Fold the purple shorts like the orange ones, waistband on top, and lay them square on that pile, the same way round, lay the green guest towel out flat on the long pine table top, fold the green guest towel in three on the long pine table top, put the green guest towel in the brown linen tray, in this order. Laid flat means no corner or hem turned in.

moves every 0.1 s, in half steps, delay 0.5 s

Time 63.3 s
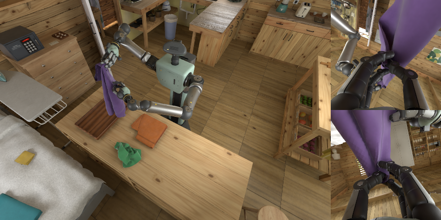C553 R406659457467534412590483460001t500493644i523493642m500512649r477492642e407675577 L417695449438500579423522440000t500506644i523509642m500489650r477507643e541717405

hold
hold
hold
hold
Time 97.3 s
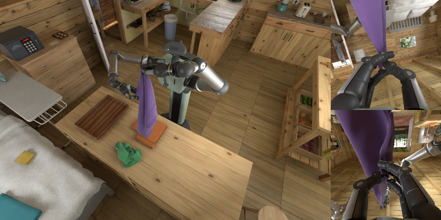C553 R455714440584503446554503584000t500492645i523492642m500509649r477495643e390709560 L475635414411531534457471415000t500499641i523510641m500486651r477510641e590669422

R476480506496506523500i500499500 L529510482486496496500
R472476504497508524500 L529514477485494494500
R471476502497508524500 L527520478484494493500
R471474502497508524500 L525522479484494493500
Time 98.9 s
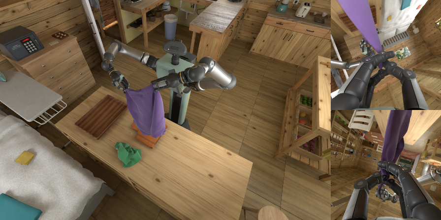C553 R436698440562539432556538573000t500494644i523491642m500510650r477493642e397690569 L491650399413549510462449423000t500499641i523510641m500486651r477510641e604666429

R491462491497508524500 L513532490484494493500e506520485
R492462490497508524500 L511532491484494493500
R490464490496510525500e523466483 L508534493485494494500e503522485
R490462490496510525500 L504534495485494494500
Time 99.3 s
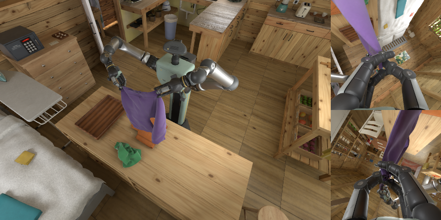C553 R431690439550548428552550569000t500494644i523491642m500510650r477493642e401681568 L495658395415553500463442427000t500499641i523510641m500486651r477510641e608669429

R491462491496508523500e522472481 L503530494485494494500
R496468493497506520500 L503524496488496495500
R498478497499504514500 L503516501491498496500
R498486501e506494490 L501510502
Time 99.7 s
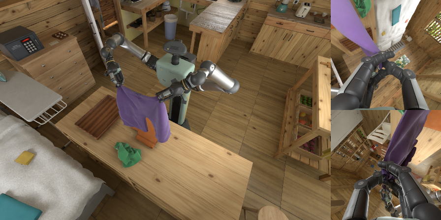C553 R428683436537554425545560566000t500495643i523491642m500511650r477493642e406672566 L497666392418556491464436433000t500499641i523510641m500486651r477510641e610673427

R499494503498502501500
hold
R500498504
hold
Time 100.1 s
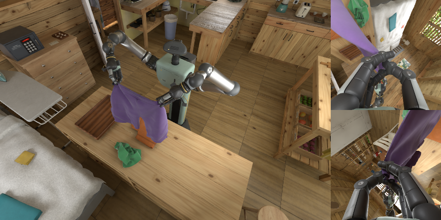C553 R426676433523558422538569562000t500495643i523491642m500511650r477493642e411666562 L497673390420558482464430438000t500499641i523510641m500486651r477510641e612676425

hold
hold
hold
hold
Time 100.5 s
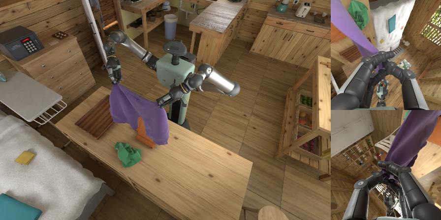C553 R425674433520558421537570561000t500496643i523491642m500511650r477493642e411665561 L497674390421558480463430439000t500499641i523510641m500486651r477510641e612677425

hold
hold
hold
hold
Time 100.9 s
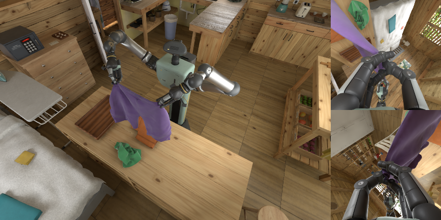C553 R425674433520558421537570561000t500496643i523491642m500511650r477493642e411665562 L497674390421558480463430439000t500499641i523510641m500486651r477510641e612677425

hold
hold
hold
hold
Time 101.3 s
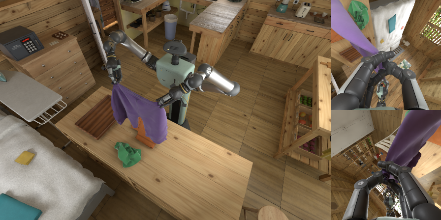C553 R425674433520558421537570561000t500496643i523491642m500511650r477493642e411665562 L497674390421558480463430439000t500499641i523510641m500486651r477510641e612677425

hold
B500501500
B499506501
B498515502
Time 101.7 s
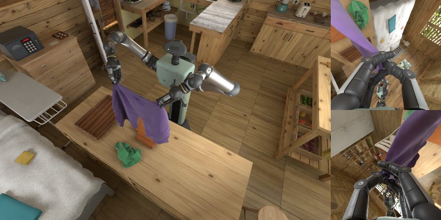C553 R425674433520558421537570561000t500496643i523491642m500511650r477493642e411665562 L497674390421558480463430439000t500499641i523510641m500486651r477510641e612677425

B496525503
B494535505
B492544507
B491552507
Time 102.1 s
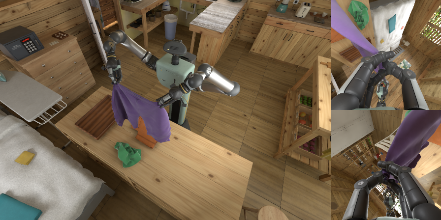C553 R425674433520558421537570561000t500496643i523491642m500511650r477493642e411665561 L497674390421558480463430439000t500499641i523510641m500486651r477510641e612677425

R505496502 B491558508
B490562509
B490563509
B489566509
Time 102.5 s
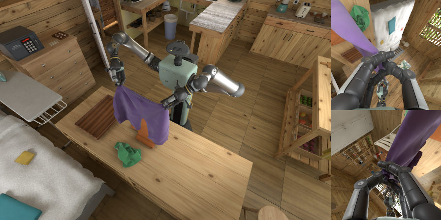C553 R434674428521558421536570561000t500496643i523491642m500511650r477493642e420665556 L506674386422559479464430439000t500499641i523510641m500486651r477510641e622677421

B489566509
B489563509
B490559509
B491553508
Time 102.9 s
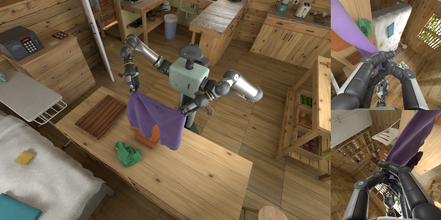C553 R461674414523558422534570562000t500496643i523491642m500511650r477493642e442665542 L534674373422558478465430438000t500499641i523510641m500486651r477510641e647677413

B493546506
B494539505
B495529504
B497520503
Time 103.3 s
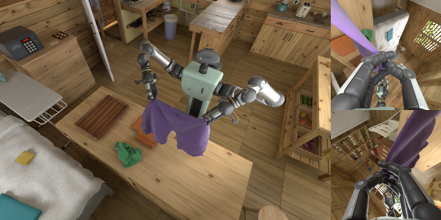C553 R490674400525558422533570563000t500496643i523491642m500511650r477493642e468665527 L564674361422558476467430437000t500499641i523510641m500486651r477510641e676677403

B499510502
hold
hold
hold
